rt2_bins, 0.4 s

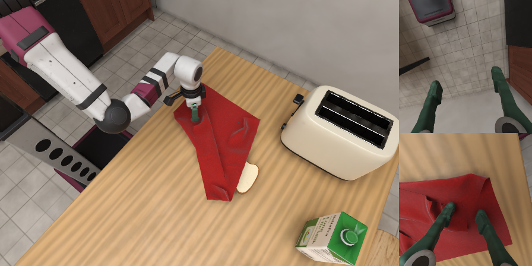R 302 -474 18, -1 -3 -100, 68 73 -3, 44. L 562 212 175, 0 0 -100, 0 100 0, 100. Camera -46 -757 730, 36 27 -89, 58 -82 -1

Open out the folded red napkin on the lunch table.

0 127 128 139 128 128 128 144 128 128 128 128 128 128 0
